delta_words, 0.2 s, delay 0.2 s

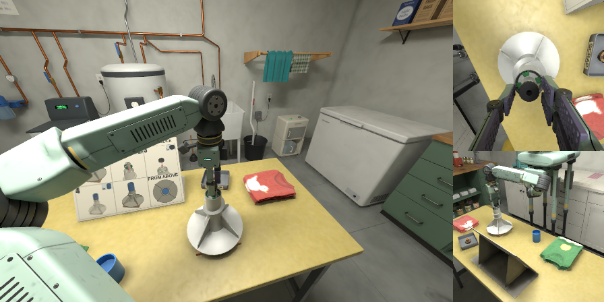R -43 327 348, 0 100 0, 7 0 100, 39. Base. Camera 1363, 0 52 86, 100 0 0

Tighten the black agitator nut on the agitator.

R up 1 tipaway 0 close 15 B500500500
